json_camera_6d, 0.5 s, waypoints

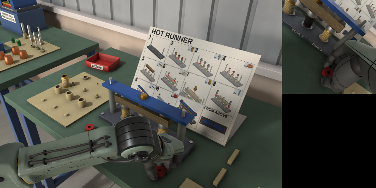R 51 215 717, 0 83 56, 63 -43 64, 22, tips 20 35 148, 31 76 150, 8 77 149, -13 51 68. Base. Camera 597, -1 -83 -56
{"arm": {"position": [0.051, 0.215, 0.717], "rotation": [-0.773, -0.352, 0.527, 0.634, -0.435, 0.639], "gripper": 0.022, "thumb": [0.020, 0.035, 0.148], "index": [0.031, 0.076, 0.150], "middle": [0.008, 0.077, 0.149], "ring": [-0.013, 0.051, 0.068]}, "base": [0.000, 0.000, 0.000]}

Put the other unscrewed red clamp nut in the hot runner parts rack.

{"arm": {"position": [0.050, 0.215, 0.717], "rotation": [-0.773, -0.351, 0.528, 0.634, -0.437, 0.638], "gripper": 0.029, "thumb": [0.020, 0.031, 0.148], "index": [0.032, 0.081, 0.150], "middle": [0.008, 0.082, 0.150], "ring": [-0.013, 0.051, 0.068]}, "base": [0.000, 0.000, 0.001]}
